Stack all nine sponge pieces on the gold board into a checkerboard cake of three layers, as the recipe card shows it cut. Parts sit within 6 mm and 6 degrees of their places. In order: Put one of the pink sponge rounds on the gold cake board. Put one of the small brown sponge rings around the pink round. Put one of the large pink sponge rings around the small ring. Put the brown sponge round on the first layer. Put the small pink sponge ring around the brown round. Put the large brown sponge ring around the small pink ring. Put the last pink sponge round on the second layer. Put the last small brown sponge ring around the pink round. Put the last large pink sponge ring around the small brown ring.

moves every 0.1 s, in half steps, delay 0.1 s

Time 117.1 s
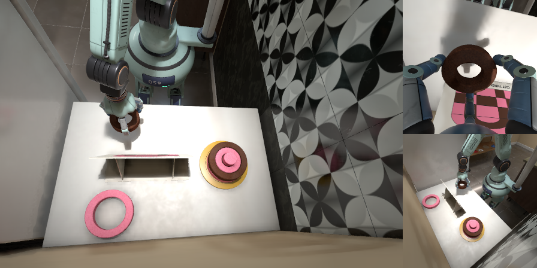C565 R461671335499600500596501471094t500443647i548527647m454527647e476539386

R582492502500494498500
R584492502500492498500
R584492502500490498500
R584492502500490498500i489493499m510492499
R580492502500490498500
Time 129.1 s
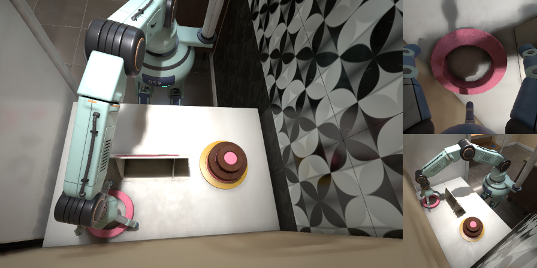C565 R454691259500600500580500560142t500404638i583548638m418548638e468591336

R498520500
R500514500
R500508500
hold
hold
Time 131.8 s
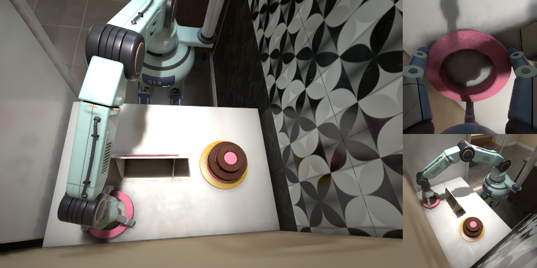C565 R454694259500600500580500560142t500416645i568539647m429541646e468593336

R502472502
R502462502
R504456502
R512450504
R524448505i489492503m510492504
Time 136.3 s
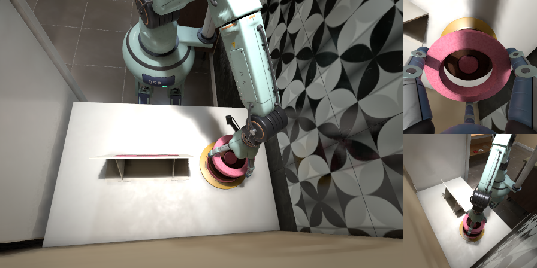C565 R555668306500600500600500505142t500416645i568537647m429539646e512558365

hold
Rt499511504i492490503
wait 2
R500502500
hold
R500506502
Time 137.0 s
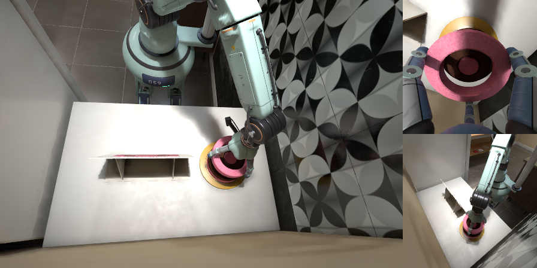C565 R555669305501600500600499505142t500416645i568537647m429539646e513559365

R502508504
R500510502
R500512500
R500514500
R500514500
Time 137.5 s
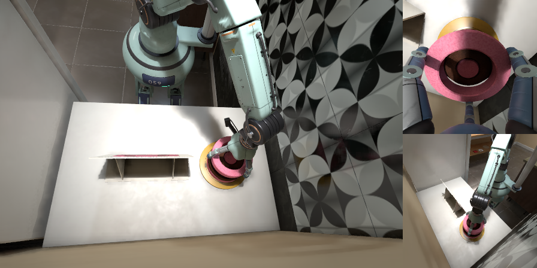C565 R555672306500600500600500505142t500416645i568537647m429539646e513560364

R500514500
R500514500
R500514500
R500514500
R500512500
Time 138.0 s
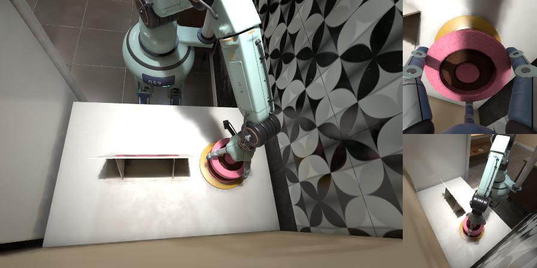C565 R556675306500600500600500505142t500416645i568536647m429539646e514561362

R500510500
R500506500
hold
R500500500
hold
R500500500t499511504i491492503
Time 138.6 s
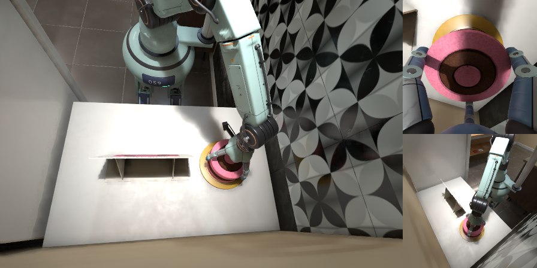C565 R556678306501600500600499505142t500416645i568536647m429539646e515563362

hold
R500500500500502502500t500508503i493494502m505495502
Rt500503501i498498501m502498501
R500500500500500500500t500499500i501500500m499500500
Rt500497499i503501500m498501499
Rt500495498i504502499m496502498
Rt500485490i515510490m487508490
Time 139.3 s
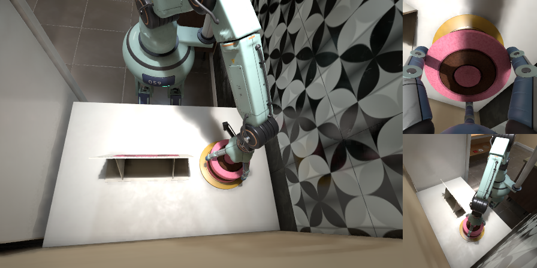C565 R556678306500600500600500505142t500413644i570538647m427540646e515563362

Rt500490493i512509491m489508492
Rt500496496m493505494
Rm499502499
Rt500502501
Rt500501501i500501500
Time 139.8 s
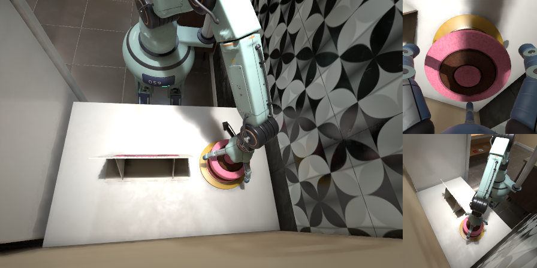C565 R556678306500600500600500505142t500404637i583547638m417548638e515563362

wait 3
R500496500
R500490500
R500480500
R500474500
R500464500
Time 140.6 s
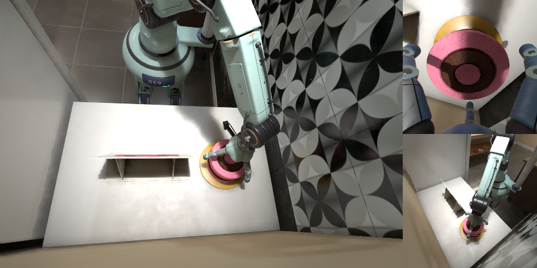C565 R555676306500600500600500505142t500404638i583548638m417548638e515562362

R498458502
R496452510
R491448520
R487450532
R481458541
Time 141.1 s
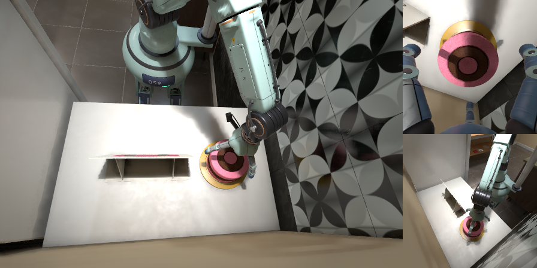C565 R554664308500600500600500505142t500404638i583548638m417548638e511555368

R479464549
R476468553
R474472553
R472478551
R469480551
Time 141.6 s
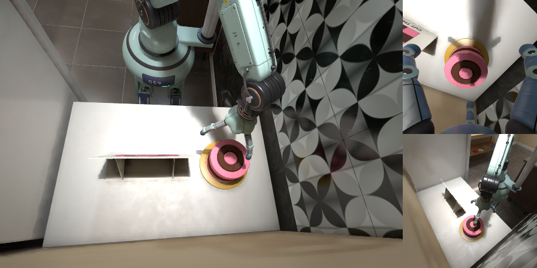C565 R549655320500600500600500505142t500404638i583548638m417548638e504545380

R463480549
R455480547
R449484541
R445486532
R443488526
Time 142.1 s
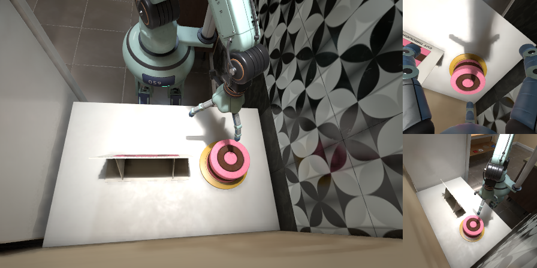C565 R539649333500600500600500505142t500404638i583548638m417548638e494538392

R441490522
R437490520
R437490520
R441490518
R447492516
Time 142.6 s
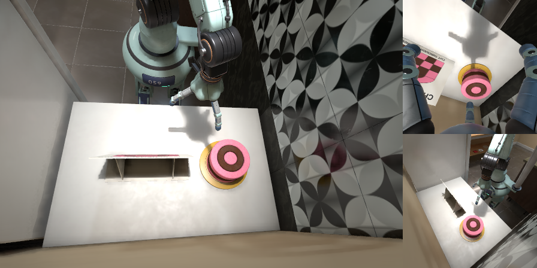C565 R521646341501600500600499505142t500404638i583548638m417548638e485534403

R454494515
R464494511
R472496507
R482496503
R488498504
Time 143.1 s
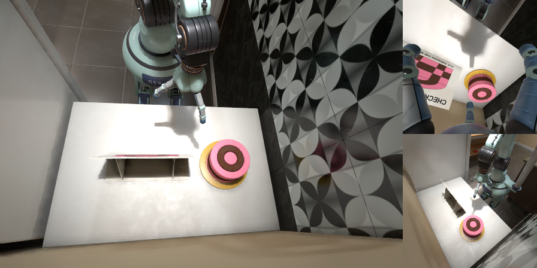C565 R509644344500600500600500505142t500404638i583548638m417548638e481532410

hold
hold
hold
hold
hold
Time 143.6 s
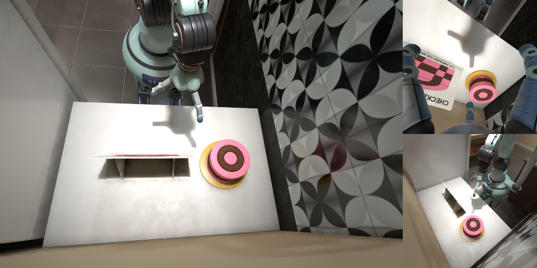C565 R508644345500600500600500505142t500404638i583548638m417548638e481532411

hold
hold
hold
hold
hold
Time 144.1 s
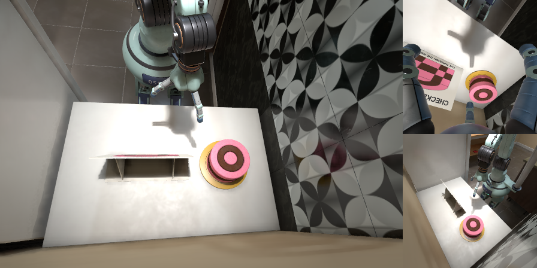C565 R508644345500600500600500505142t500404638i583548638m417548638e481532411

done
